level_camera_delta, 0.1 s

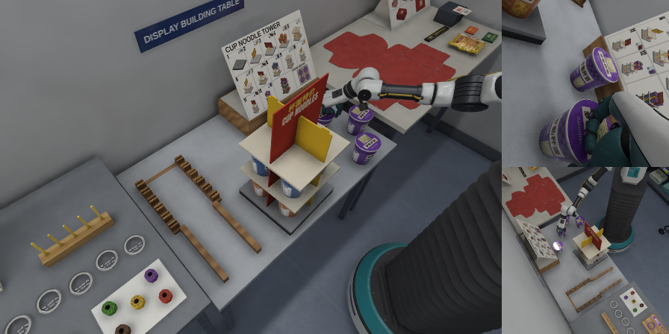R 313 880 925, 0 98 18, -100 0 5, 51, tips 14 9 125, 19 30 86, 4 120 123, -10 40 66, -21 39 59. Base. Camera 975, 0 80 60, 100 0 0

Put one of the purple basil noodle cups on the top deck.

R500500500500500500481t501506499i500501496m500491502r500500499l500500500 B500500500
